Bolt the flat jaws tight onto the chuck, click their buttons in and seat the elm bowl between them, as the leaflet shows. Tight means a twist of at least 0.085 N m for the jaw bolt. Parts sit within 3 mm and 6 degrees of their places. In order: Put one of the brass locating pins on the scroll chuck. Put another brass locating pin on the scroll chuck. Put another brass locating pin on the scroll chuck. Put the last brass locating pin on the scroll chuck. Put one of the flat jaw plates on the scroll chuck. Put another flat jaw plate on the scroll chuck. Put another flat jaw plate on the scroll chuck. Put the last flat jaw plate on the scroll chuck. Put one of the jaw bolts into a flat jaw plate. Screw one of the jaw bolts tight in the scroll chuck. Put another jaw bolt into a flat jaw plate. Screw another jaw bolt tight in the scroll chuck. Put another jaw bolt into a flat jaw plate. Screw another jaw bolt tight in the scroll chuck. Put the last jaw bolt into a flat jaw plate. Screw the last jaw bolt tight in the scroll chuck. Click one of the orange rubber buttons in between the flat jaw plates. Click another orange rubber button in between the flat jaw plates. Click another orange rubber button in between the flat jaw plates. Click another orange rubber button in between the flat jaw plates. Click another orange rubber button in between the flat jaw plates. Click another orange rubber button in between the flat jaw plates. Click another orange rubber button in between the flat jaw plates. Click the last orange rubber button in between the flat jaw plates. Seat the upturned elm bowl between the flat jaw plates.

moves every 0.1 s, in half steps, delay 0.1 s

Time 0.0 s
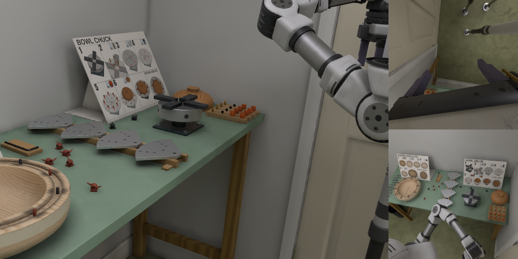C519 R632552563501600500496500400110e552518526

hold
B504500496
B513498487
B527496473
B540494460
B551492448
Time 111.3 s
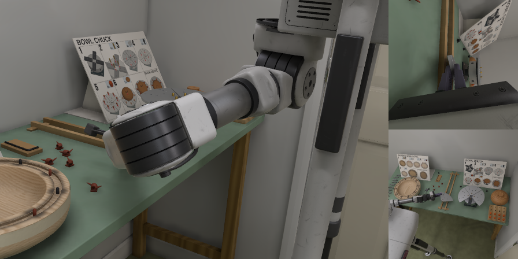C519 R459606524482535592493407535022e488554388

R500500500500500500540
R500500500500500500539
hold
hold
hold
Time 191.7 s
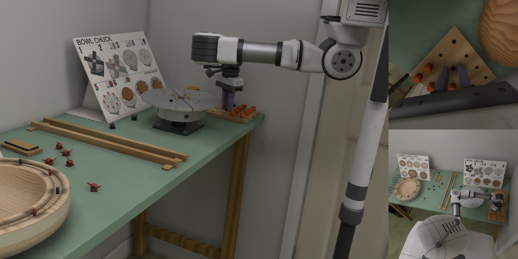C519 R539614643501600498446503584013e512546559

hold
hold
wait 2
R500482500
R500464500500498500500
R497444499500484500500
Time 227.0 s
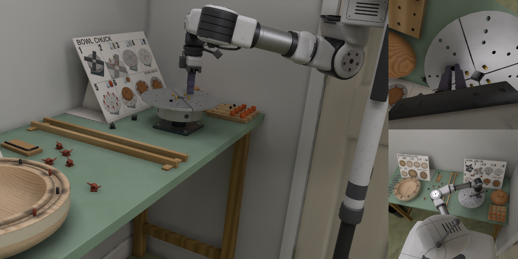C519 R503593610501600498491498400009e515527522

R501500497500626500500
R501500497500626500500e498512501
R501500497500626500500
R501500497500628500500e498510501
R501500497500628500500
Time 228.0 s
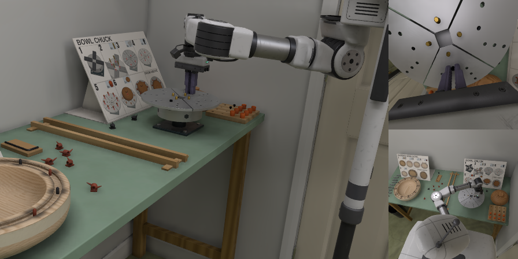C519 R503593611501600498427502568009e514535522

R500500496500626500500
R501500497498626501500e499510498
R501500497500626500500
R501500497500626500500e500502500
R501500497500626500500
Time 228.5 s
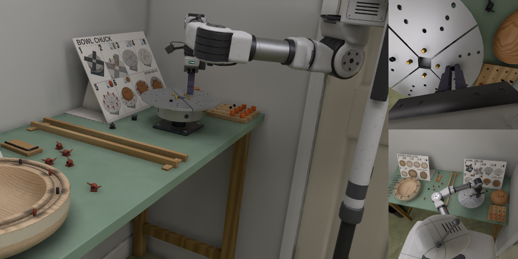C519 R503593611501600498529502596009e514537522

R501500497500628500500e500504500
R501500497500628500500
R501500497500618500500
R501500497500576500500
Re500498500
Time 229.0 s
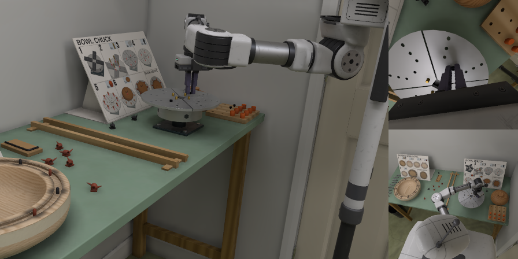C519 R503593610500600498596500528009e514540522

R501498497497506499500
hold
hold
R501498497500498500514
R501500497500498500506
hold
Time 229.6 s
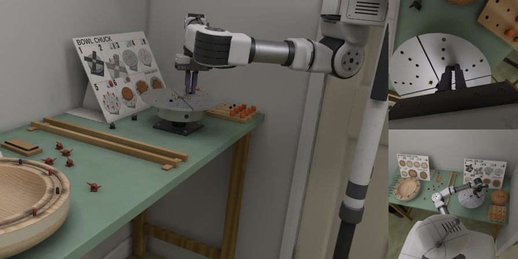C519 R503593610500600498597500525009e514539522

hold
hold
hold
R500498500500492500500
R500498500500450500500
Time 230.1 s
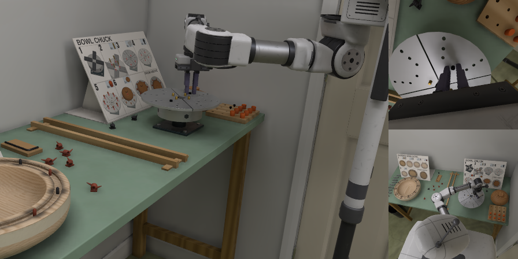C519 R504593610501600497597500526015e514539522

R500500500500404500500e501492497
R500502500500380500500
R500500500500374500500e501486502
R500500500500374500500
R498500501500372500500e500490504
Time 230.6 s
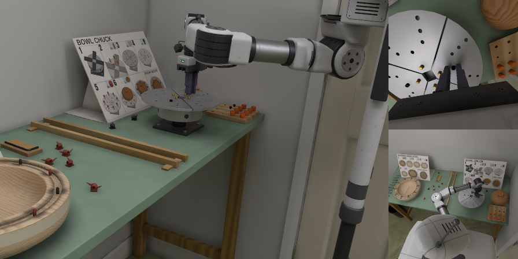C519 R504593610501600498541502591015e514537522

R500498500500374500500
R500500500499374498500e500488504
R500500500499374498500
R500500500498372501500e500486504
R500500500498374501500e501482502
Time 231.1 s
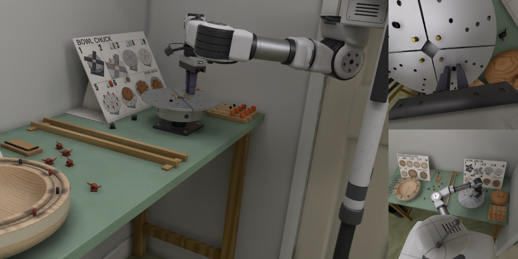C519 R503593610501600497436503577015e514535522

R500500500500374500500
R500500500500374500500e501488502
R500500500500374500500
R500500500500374500500e502482504
R500500500500372500500
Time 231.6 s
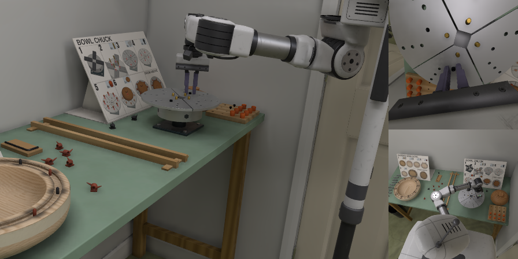C519 R503593610500600497403500477015e514531522

R500498500500372500500e502482504
R500500500500374500500
R500500500500374500500e503480501
R500500500499374498500
R500500500499374498500e504476503
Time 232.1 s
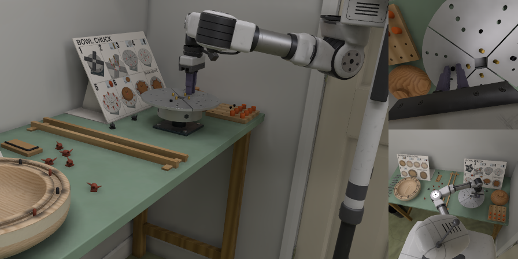C519 R503593610500600497479497402015e515527523

R500500500500374500500
R500500500500374500500e504478503
R501500502500374500500
R500500500500372500500e505476504
R500500500500382500500
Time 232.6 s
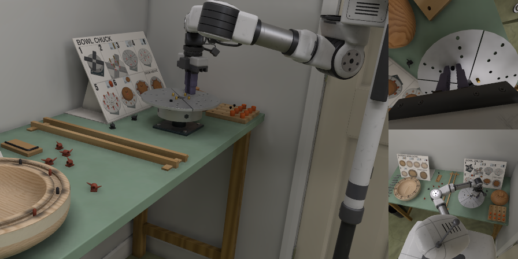C519 R503593610501600497578498438015e516522523

R500498500500424500500
R500500500500468500500
hold
hold
R500500500500502500485
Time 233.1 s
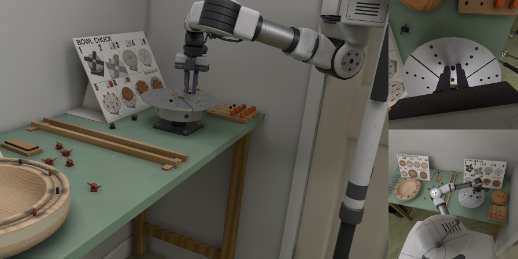C519 R503593610501600497598499479015e516520523

hold
hold
hold
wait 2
R500500500500508500500
R500500500500550500500e499506498
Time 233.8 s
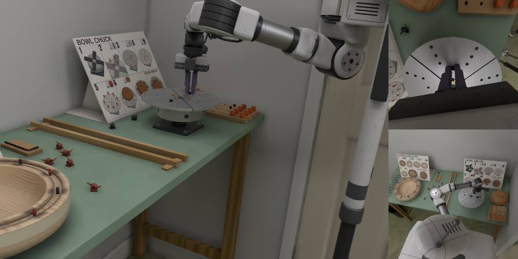C519 R503593610501600497598499479009e516520523

R500500500500594500500
R502500499500620500500e496520497
R502500499500626500500
R502500499500626500500e496518497
R502500499500626500500
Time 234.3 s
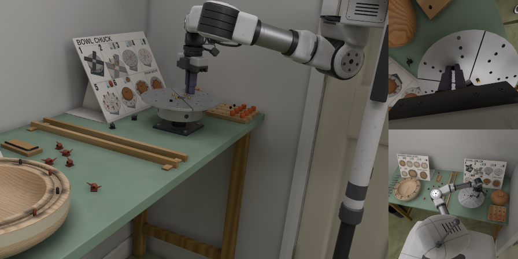C519 R503593610500600497545498411009e515525523

R502500499500626500500e497516499
R502500499499626498500
R503500496499626498500e498516496
R503500496500626500500
R503500496500628500500e498514501
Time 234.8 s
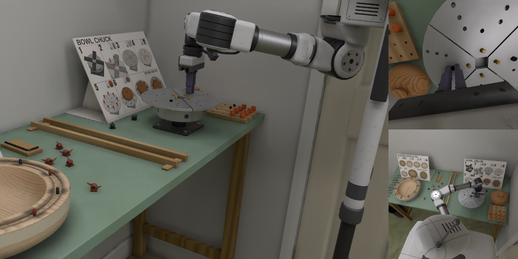C519 R503593611500600498440499420009e514530522

R503500496499628498500
R503500496497626499500e498512501
R501500497500626500500
R501500497500626500500e499512498
R501500497500628500500
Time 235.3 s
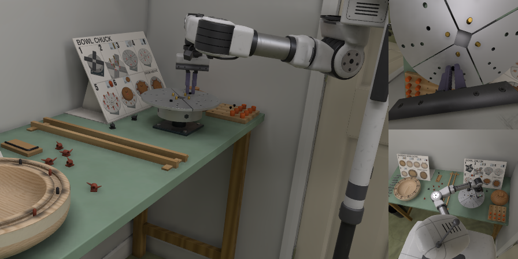C519 R503593610501600498402501519009e514534522

R500502500500628500500e499510498
R502502499500628500500
R503502501500626500500e499506503
R504502498500626500500
R504502498499628498500e499508503
